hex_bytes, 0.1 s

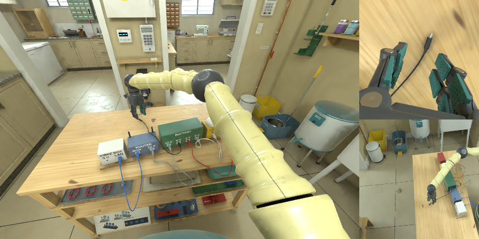R -273 551 757, -2 100 2, 63 -1 78, 50. Base. Camera 631, 0 62 78, 100 0 0

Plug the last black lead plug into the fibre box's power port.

81B83C8B8800800800C6E800800800
